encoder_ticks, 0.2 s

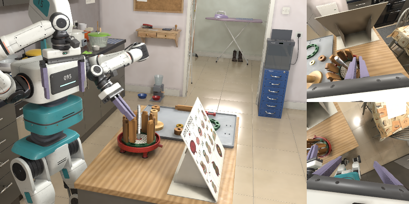R joints 144 45 -102 96 -49 112 -105, 360 -230 1260, 0 0 -100, -34 -94 0, 128. L joints 110 20 -97 126 -116 97 -67, 462 63 1076, 70 10 -71, 15 -99 0, 11. Torso joints 386. Base. Camera 1248 -1099 1679, -47 81 -35, 86 51 2
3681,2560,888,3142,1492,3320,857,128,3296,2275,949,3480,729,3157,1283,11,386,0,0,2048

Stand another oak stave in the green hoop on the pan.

3681,2560,888,3142,1492,3320,857,128,3292,2272,944,3481,722,3157,1289,0,386,0,0,2048
